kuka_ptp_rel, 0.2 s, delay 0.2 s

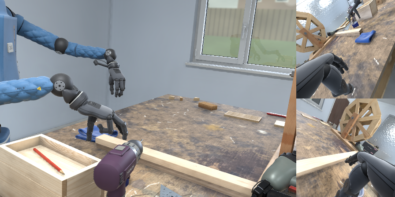R joints 1 44 12 96 37 -52 17, 501 -527 113, 22 5 -97, 93 -30 19, 96, tips 17 -13 122, 29 104 124, 6 107 124, -13 40 67. L joints 66 17 -64 55 85 -59 -45, 615 80 125, 0 0 -100, -36 93 0, 42, tips 17 -17 124, 26 -76 125, 6 -76 125, -13 -41 67. Torso joints 433. Camera 386 -1413 453, 26 94 -22, 97 -25 7

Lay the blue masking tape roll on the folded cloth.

R: PTP_REL {A1 5.40, A2 0.10, A3 -1.37, A4 -6.72, A5 -4.03, A6 -2.66, A7 2.73}
L: GRIP(42.6)
